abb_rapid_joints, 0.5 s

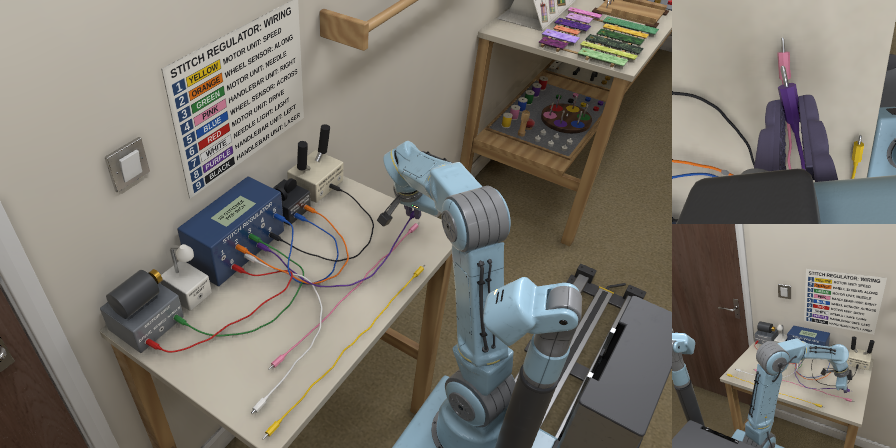R joints 13 9 -23 107 -29 62 38, 406 -282 930, 3 -31 -95, -99 -11 0, 11. Torso joints 310. Base. Camera -134 749 1939, 44 -59 -67, -80 -59 -1
MoveAbsJ [12.8,9.2,-23.3,107.0,-29.3,62.5,38.1], vmax, fine, tool0;
g_MoveTo 11.4;
Set_torso [310.5];
Set_base [0.0,0.0,0.0];

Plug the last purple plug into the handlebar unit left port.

MoveAbsJ [14.9,11.9,-19.0,100.1,-24.1,63.0,18.1], vmax, fine, tool0;
g_MoveTo 0.0;
Set_base [0.0,0.1,0.0];
